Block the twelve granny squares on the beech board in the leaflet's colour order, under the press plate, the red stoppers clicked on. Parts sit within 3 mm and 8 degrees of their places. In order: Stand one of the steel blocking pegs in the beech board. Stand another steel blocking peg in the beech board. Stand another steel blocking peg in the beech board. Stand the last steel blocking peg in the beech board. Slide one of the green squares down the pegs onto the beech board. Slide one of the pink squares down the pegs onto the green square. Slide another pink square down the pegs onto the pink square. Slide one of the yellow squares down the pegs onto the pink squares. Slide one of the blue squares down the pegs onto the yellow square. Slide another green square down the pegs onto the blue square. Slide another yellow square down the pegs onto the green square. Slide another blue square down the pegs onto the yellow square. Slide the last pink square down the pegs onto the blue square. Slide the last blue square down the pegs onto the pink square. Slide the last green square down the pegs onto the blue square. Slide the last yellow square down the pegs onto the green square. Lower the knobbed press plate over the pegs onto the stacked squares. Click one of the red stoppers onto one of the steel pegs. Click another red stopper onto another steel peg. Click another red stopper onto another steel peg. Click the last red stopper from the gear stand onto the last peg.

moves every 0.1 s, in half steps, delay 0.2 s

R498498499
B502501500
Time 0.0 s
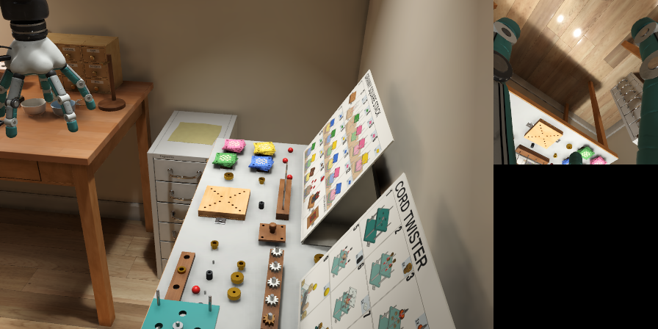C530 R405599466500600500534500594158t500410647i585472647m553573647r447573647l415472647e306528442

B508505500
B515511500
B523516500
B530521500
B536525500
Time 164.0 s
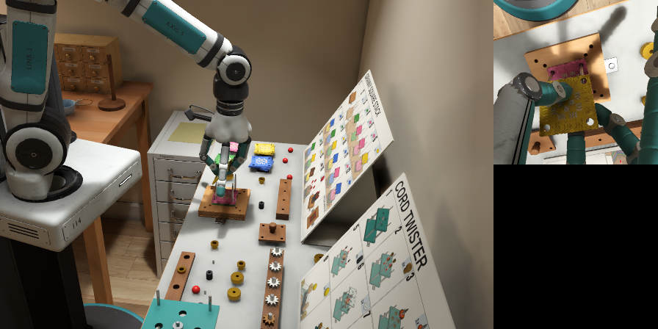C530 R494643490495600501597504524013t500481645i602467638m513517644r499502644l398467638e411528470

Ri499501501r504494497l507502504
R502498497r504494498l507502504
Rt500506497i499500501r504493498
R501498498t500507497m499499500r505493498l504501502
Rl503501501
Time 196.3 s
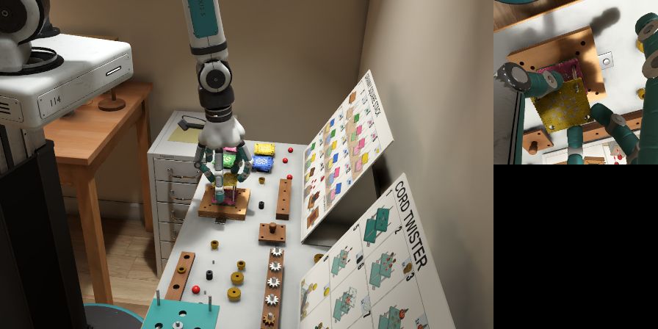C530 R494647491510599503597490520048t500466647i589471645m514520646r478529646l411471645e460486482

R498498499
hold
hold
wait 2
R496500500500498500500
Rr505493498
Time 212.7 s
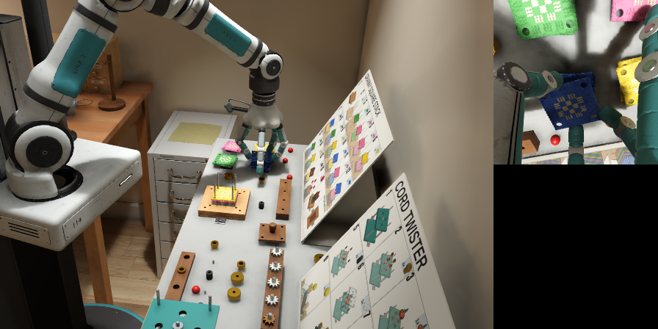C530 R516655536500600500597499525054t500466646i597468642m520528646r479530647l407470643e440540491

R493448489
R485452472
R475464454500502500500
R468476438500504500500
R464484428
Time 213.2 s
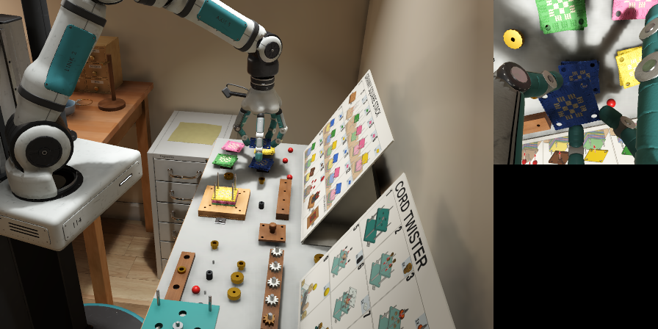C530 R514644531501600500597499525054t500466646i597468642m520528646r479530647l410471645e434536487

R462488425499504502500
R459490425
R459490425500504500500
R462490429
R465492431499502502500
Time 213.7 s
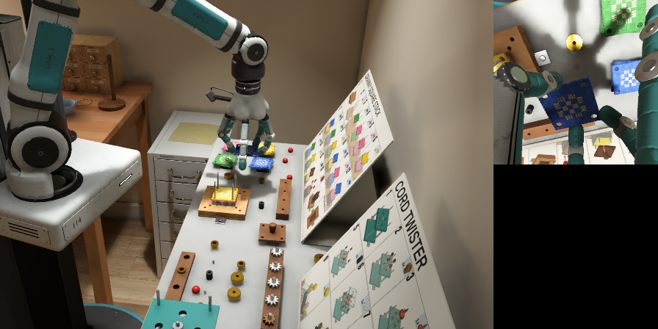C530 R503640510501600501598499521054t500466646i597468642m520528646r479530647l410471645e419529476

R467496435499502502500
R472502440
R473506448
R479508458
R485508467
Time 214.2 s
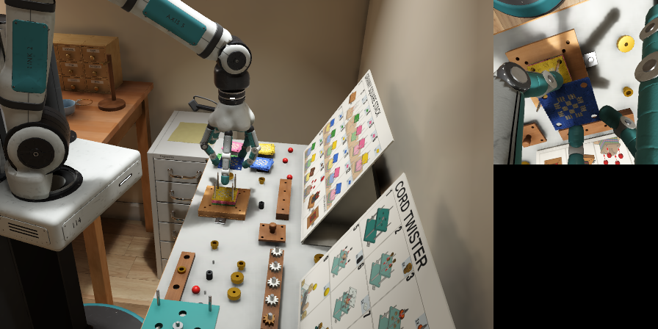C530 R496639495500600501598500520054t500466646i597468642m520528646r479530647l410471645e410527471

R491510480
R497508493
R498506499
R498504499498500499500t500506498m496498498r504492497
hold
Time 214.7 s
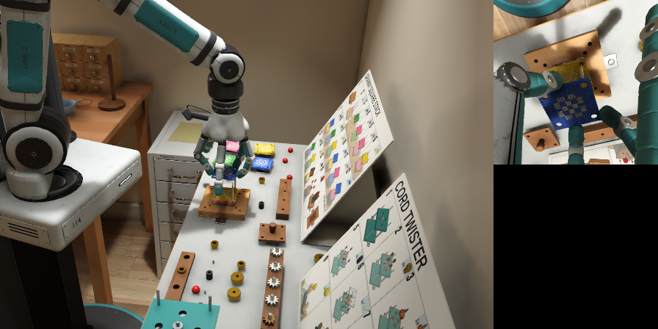C530 R493642489500600501598500520054t500466646i597468642m520528646r479530647l410471645e408527469

hold
hold
Rm498498500
R498502499
hold
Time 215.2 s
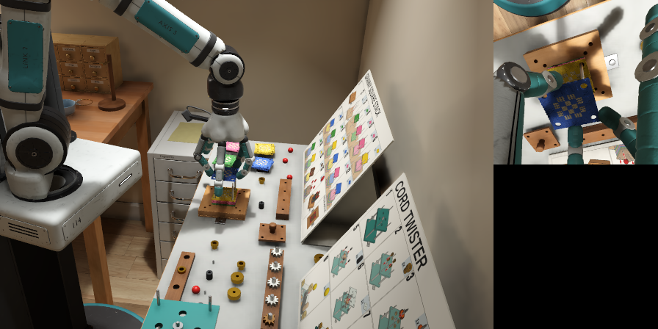C530 R493643489500600500598500520054t500465646i597468642m519529645r478529647l410471645e408527469

R498502496
R499502497
R498504499
R498506499
hold
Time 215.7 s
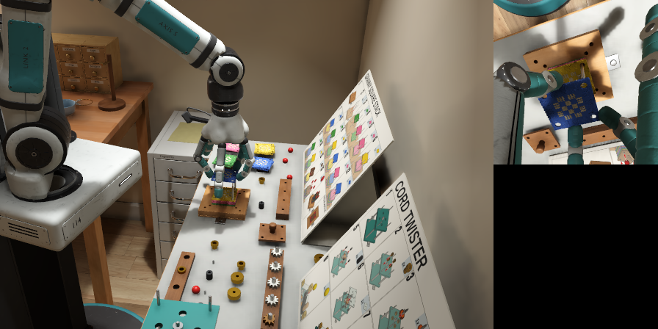C530 R493644489500600500598500520054t500465646i597468642m519529646r478529647l410471645e409527469

R499504497m499497499
R498504499
R498504499
R498502499
R498502499
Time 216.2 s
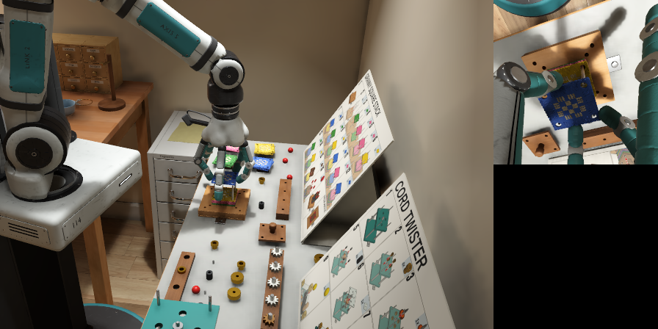C530 R493645489500600500598500520054t500465646i597468642m520528646r479529647l410471645e410527470

hold
R498502499
hold
R498502499
R498502496
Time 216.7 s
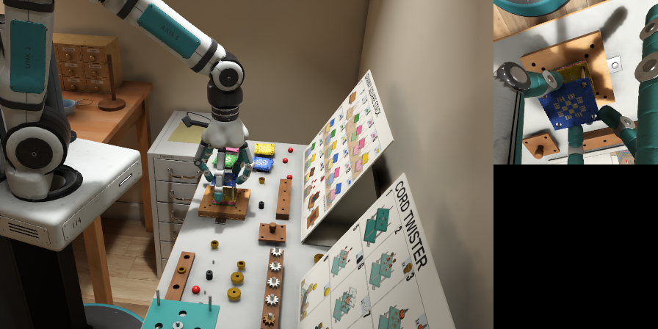C530 R493646489500600500598500520054t500465646i597468642m520528646r479529647l410471645e410527470

R498502496
R498502499
R498504499
R498504499
R498506499
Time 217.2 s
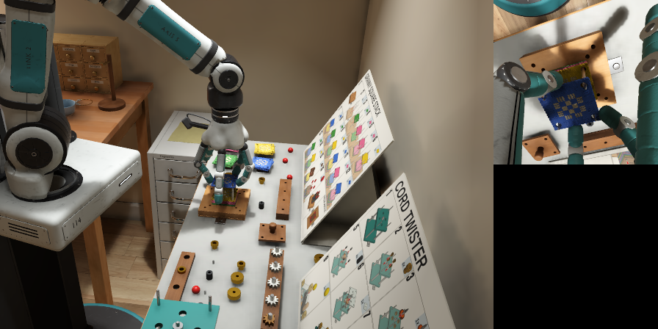C530 R493647489500600500598500520054t500465646i597468642m520528646r479529647l410471645e411527470

R498508499
R498510499
R498510499
R498510499
R498508499
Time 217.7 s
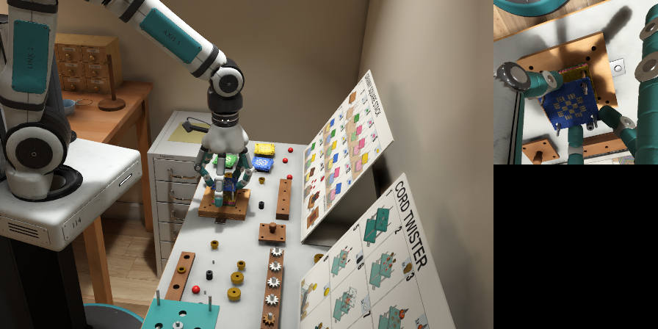C530 R493650489500600500598500520054t500465646i597468642m520528646r479529647l410471645e412527470

R498508499
R498508499m497498499r506492497
R498508499
R498508499
R498508499
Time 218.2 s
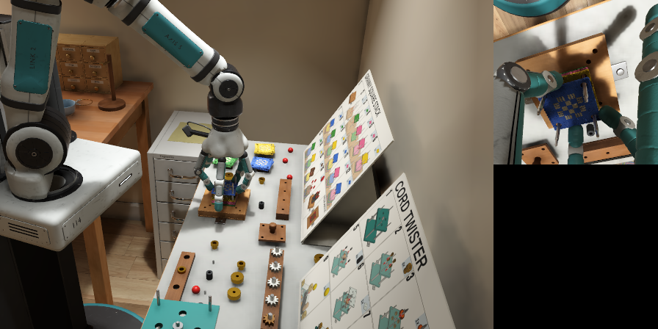C530 R493653489500600500598500520054t500465646i597468642m520528646r479530647l410471645e414528471

R498510499
R498508499
R498504499
R498502499
hold
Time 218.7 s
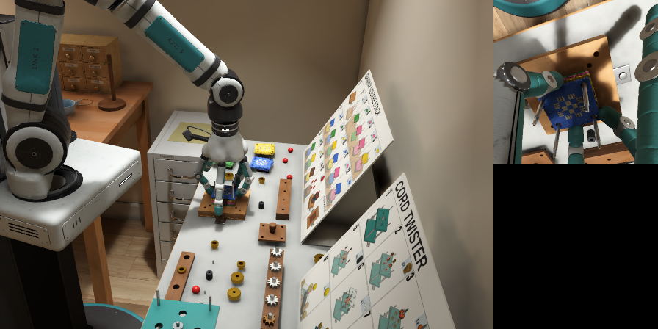C530 R493655489500600500598500520054t500465646i597468642m520528646r479530647l410471645e416528471

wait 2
Rt500503499i501500499m499499499r503496499
Rt500501500i501500500m500499500r500499500
Rt500499500m500501500r500501500
Ri501499499m500501500r499501500
Rt500499500m501501500
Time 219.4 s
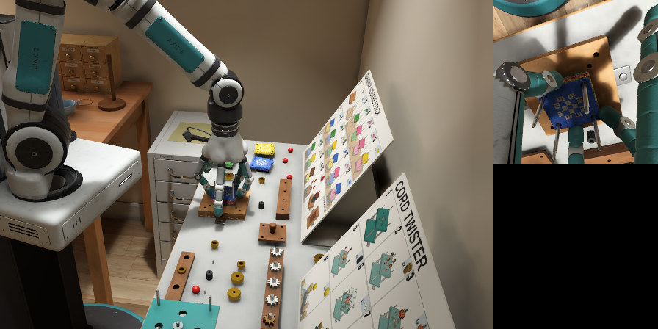C530 R493655489500600500598500520055t500465647i597469642m520528646r478530647l410471645e416528471

Rt500498500i501500500m501502500r499501500l498499499
Rt500494500i501500499m503504500r497504500l497499499
Ri508498494m503504501l488496493
Ri509497493r498502500l487496492
Rm502502501l487496492
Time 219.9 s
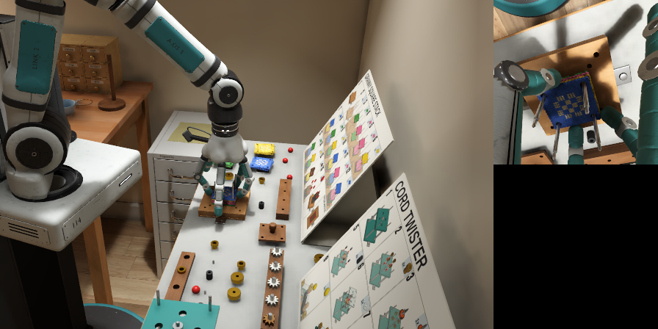C530 R493655489500600500598500520060t500462647i598468641m522531646r477532647l409471644e416528471

Rm501501500l488496491
Ri510497491l490497492
Rl495498495
hold
Rl496499496
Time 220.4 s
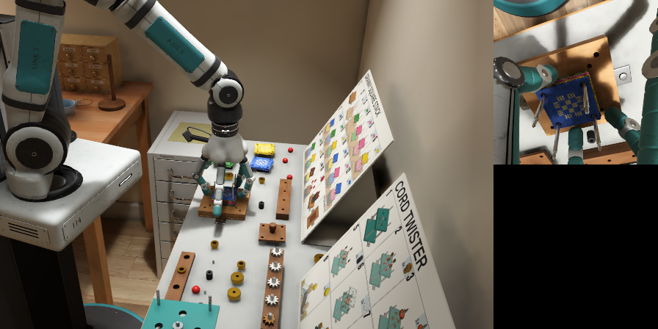C530 R493655489500600500598500520068t500458647i606465635m524534647r475534647l391465633e416528471

Rl498499498
Rm501500500
R498490499
R498474499l496499496
R498456499
R499444497
R497438501
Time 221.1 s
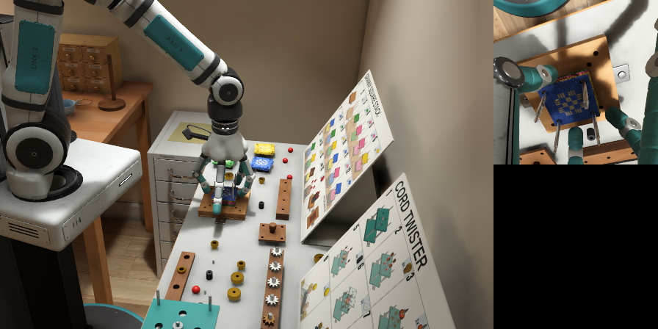C530 R493652489501600500598499520068t500458647i608465633m525534647r475534647l392465633e413527470

R497434508
R498448529
R496478559502502501500i502499498
R496504582502504501500
R496516589500506500500i505498496
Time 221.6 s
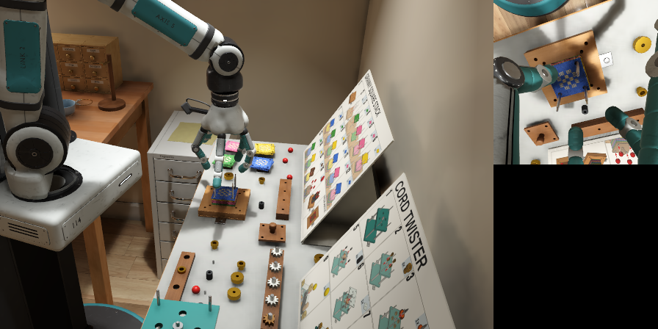C530 R493637494501600500598499520068t500458647i608465633m525534647r475534647l392465633e406527469

R496518589500506500500
R495520591502506501500i504499496
R497518592502506501500
R496516589503506499500i501500499
R497518585503504499500
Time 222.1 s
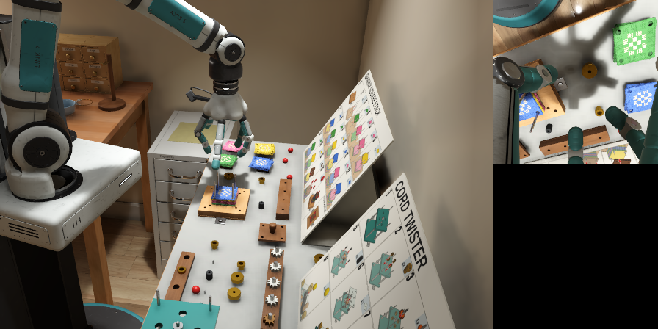C530 R492641516500600500599500515068t500458647i612464630m525534647r475534647l392465633e414528475

R495524577501504498500
R496534556
R495546527
R496550507
R497544501
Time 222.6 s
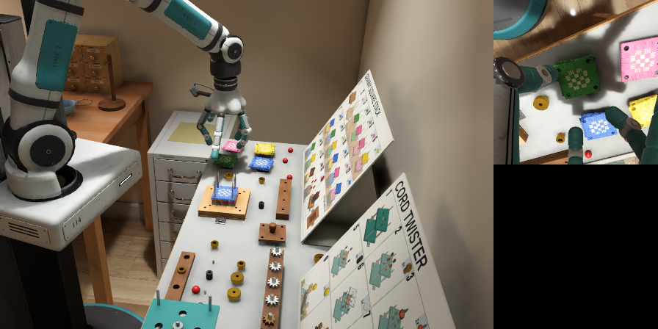C530 R491649538501600499599499511068t500458647i612464629m525534647r475534647l392465633e423532487

R498532499
R499520497
R501514498
R501508498
R498504499
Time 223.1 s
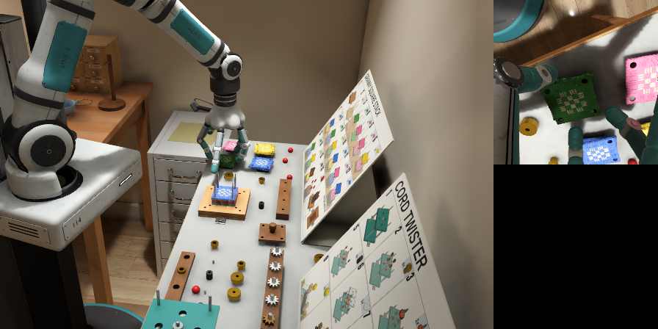C530 R491659539501600500599499511068t500458647i612464629m525534647r475534647l392465633e427534489

R498502499
R498502499
hold
hold
hold
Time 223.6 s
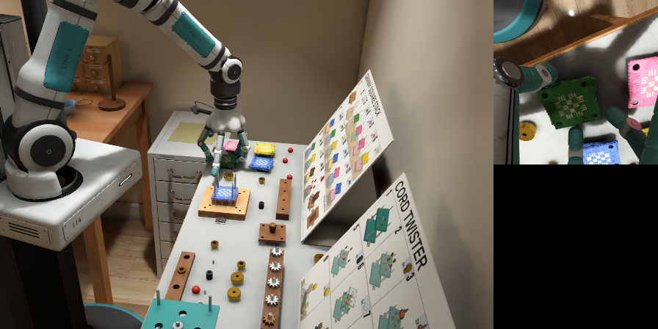C530 R491661539501600500599499511068t500458647i612464629m525534647r475534647l392465633e428534490

Rt500504500m497497500r503496500
Rt500505500m496496500r504495500
Rt500505500m496496500
Rt500505500m497495500r504495500
Rt500505500m497495500r504495500
Rt500501500m497495500r501499500
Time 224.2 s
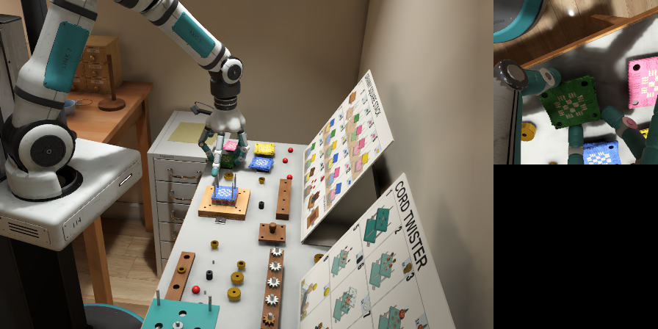C530 R491661539501600500599499511058t500463647i612464629m522530647r478530647l392465633e428534490

Rt500504498i500500501m498498498r502497498
Rt500507497i496501504m496496497r504494497l499499499
Rt500508497i494502505l503501502
Ri493502506r504494498l505502504
Ri493502505l505502504
Ri494502505l503501502
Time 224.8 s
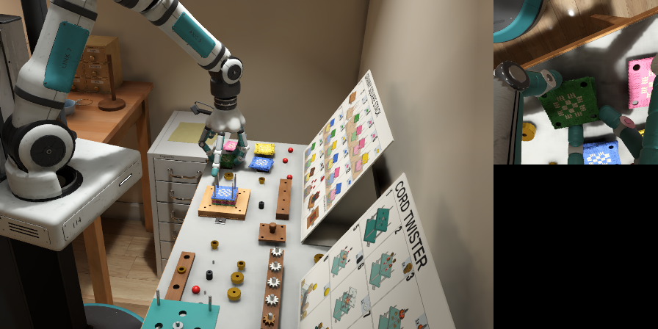C530 R491661539501600500599499511054t500464646i607465634m520528646r479529647l396466637e428534490

Ri494502505
Ri494502504
R498494499m497497499l498499499
R499490497
R499486497i496501502r504493498
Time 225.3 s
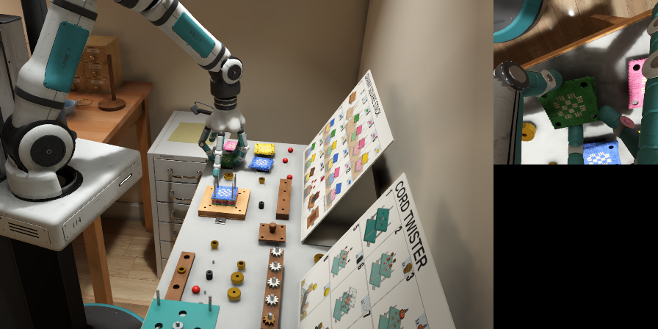C530 R491661539501600500599499511054t500464646i599468640m520528646r479529647l403469642e428534490

R497482498t500507498i494502503l499500499
R497480498
R498476499i495502503l501500501
R498468499i496502502l503501502
R497460498
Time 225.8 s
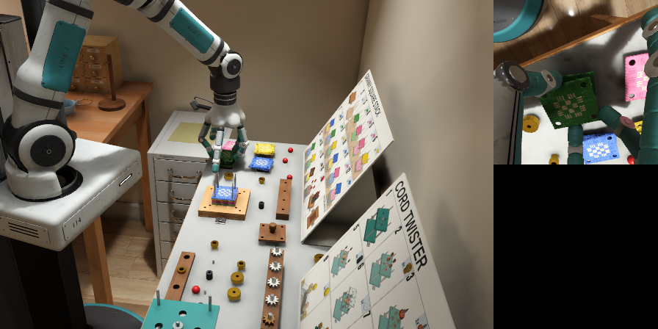C530 R491656538501600500599499511054t500464646i592470644m520528646r479529647l401468640e425533488

R498450496l501500501
R499448483l501500500
R500452462500498500500
R501464442499494502500
R502478428499494502500l502501501
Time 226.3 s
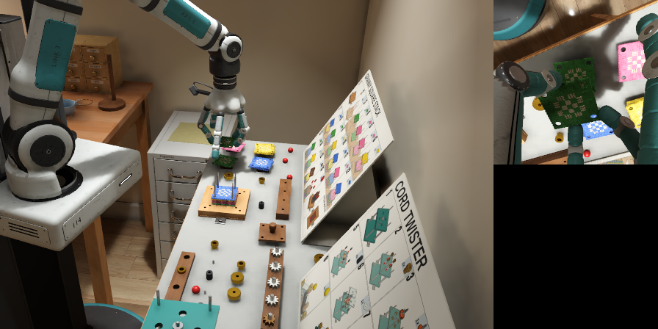C530 R491644535501600500599499512054t500464646i589472645m520528646r479529647l404469642e419530482

R502486421500494500500l504502502
R502486417500494500500
R502486417500494500500
R503490419500494500500r505493497l504501502
R504492422498494499500
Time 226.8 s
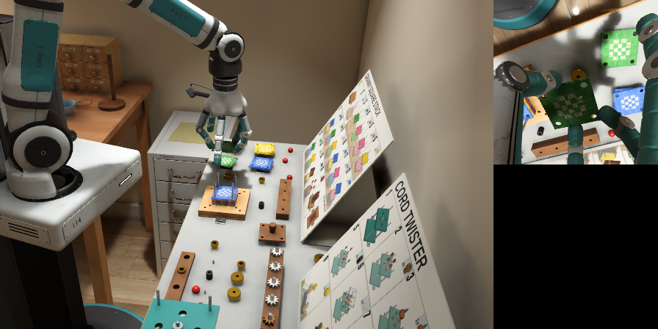C530 R492639514500600501598500517054t500464646i589472645m520528646r479529647l407470644e412527474

R503494427497496501500
R502498433497498501500
R499506441
R500510451
R500512458
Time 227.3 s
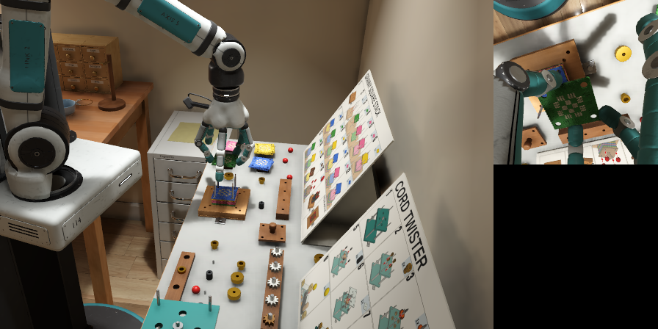C530 R493639496500600500598500521054t500464646i589472645m520528646r479529647l410471645e408527470

R501510472
R498508487
R498506496
R498504499
R500502500
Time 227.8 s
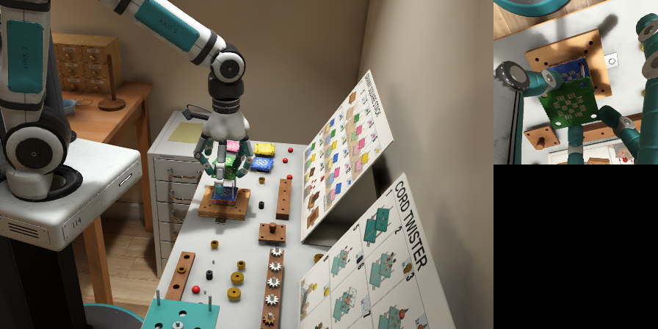C530 R493642489500600500598500521054t500464646i589472645m520528646r479529647l410471645e408527469

hold
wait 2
R497500498
R497502498501498498500
R499504497m498497499r504493497
R499506497
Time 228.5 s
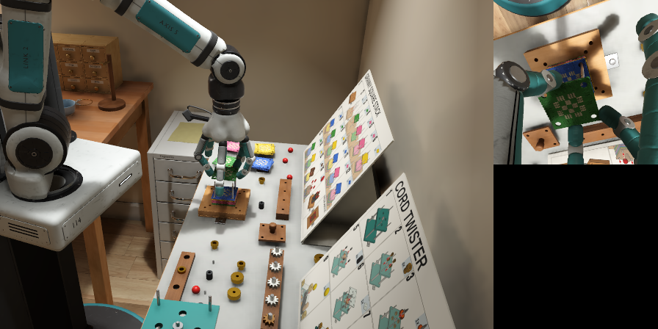C530 R493642489500600500598500521054t500464646i589472645m520528646r479529647l410471645e408527469

R498506499
R498506499
R498504499
R498504499
R498504499
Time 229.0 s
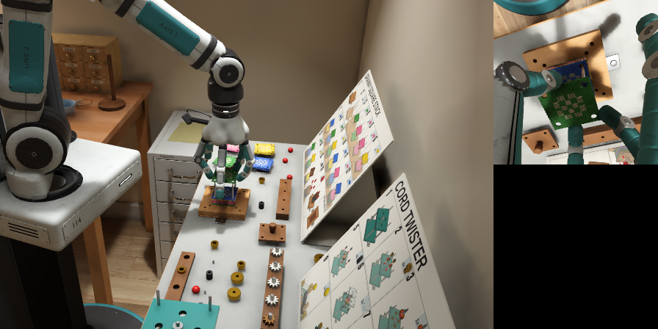C530 R493644489501600500598499522054t500464646i589472645m520528646r479528647l410471645e409527469

R498504499
R498504499
hold
R498502499
hold
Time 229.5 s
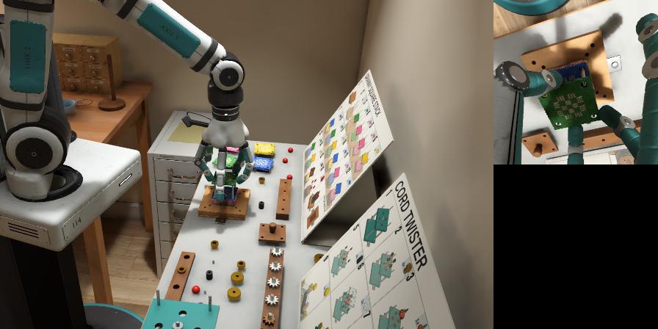C530 R493646489501600500598499522054t500464646i589472645m520528646r479528647l410471645e410527470

R498502499
R498502499
R498502499
R498502499
R498502499
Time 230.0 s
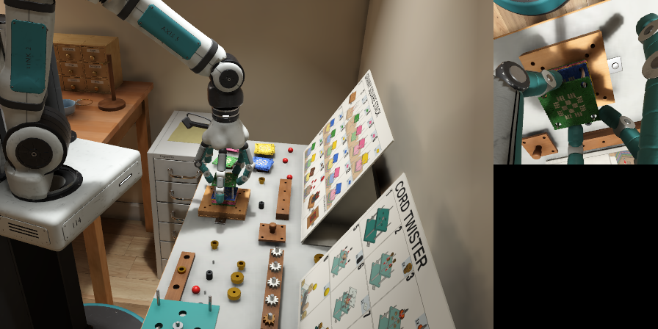C530 R493647489501600500598499522054t500464646i589472645m520528646r479528647l410471645e411527470

R498502499
R497504498
R497504498m498498500
R499506497
R498508499
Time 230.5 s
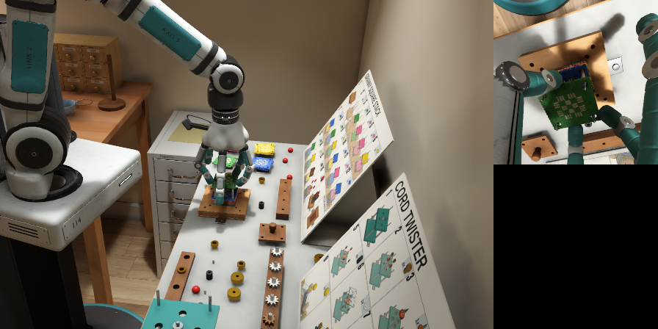C530 R493648489501600500598499522054t500464646i589472645m520528646r479528647l410471645e411527470

R498510499
R498510499
R498510499
R498510499
R498510499
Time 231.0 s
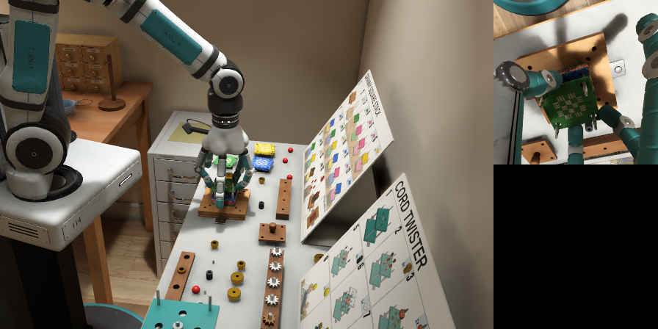C530 R493650489501600500598499522054t500464646i589472645m520528647r479529647l410471645e413527470

R498510499
R498510499
R498508499
R498506499
R498504499
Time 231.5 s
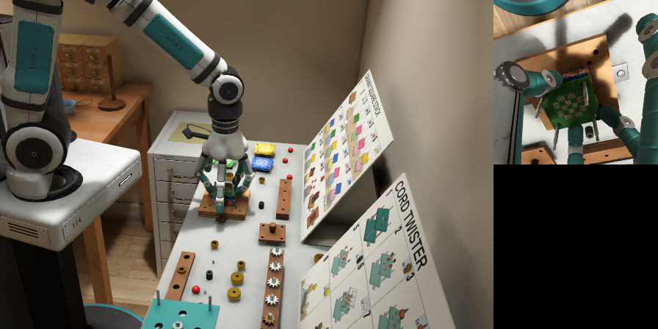C530 R493654489501600500598499522054t500464646i589472645m520528647r479529647l410471645e415528471

R498502499
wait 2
Rt500504499m499499500r502496499
Rt500499500m500499500r500499500
Rm500501500r500501500
Rt500499500m501501500r500501500
Rt500499500r499501500
Rt500499500m501502500
Rt500495500i502499499m503504500r497504500l498500499
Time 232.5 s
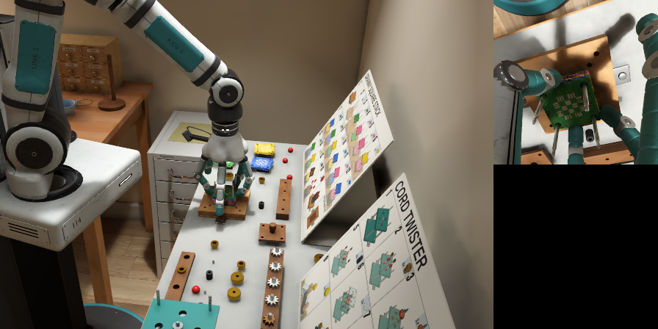C530 R493655489501600500598499522058t500462647i589472645m521529647r478530647l410471645e416528471

Rt500495500i512496493m504505500l488496493
Ri516495491l487496492
Ri515495490l487496492
Ri513495490l488496491
Ri509497493l490496492
Rl492497493
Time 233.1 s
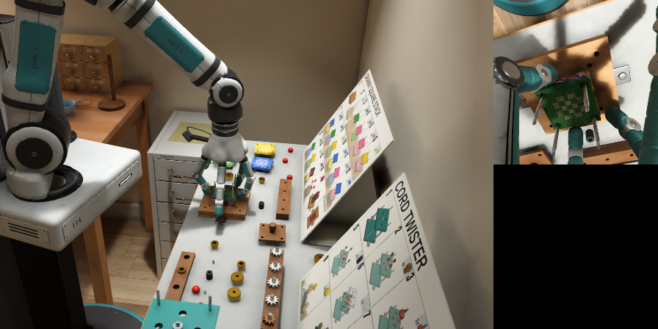C530 R493655489501600500598499522068t500457647i606466635m525534647r475534647l396466636e416528471

Ri503499497
hold
Ri502499498
Ri504499496l499500499
R499492497i504499496
R499478497
